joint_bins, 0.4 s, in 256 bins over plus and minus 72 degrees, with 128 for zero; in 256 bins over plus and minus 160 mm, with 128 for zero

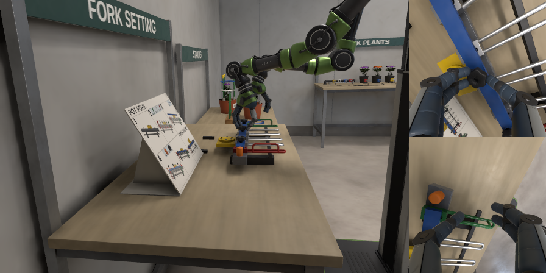R joints 0 5 91 14 -69 152, 526 -204 131, -16 -8 -98, -88 -44 17, 46, tips 0 -32 145, 12 31 147, -12 31 147. L joints -18 33 46 -7 -108 -15, 598 62 111, 15 -10 -98, -83 52 -18, 26, tips 0 23 144, 12 -20 146, -12 -21 146. Torso joints 836. Base. Camera 533 1370 396, 17 -95 -24, -99 -17 -4

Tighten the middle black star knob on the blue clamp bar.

128 128 128 128 128 128 92 128 128 128 128 128 128 128 128 128 125 120 141 102 157 46 22 128 128 128 128 128 128 128 128 128 128 128 128 128
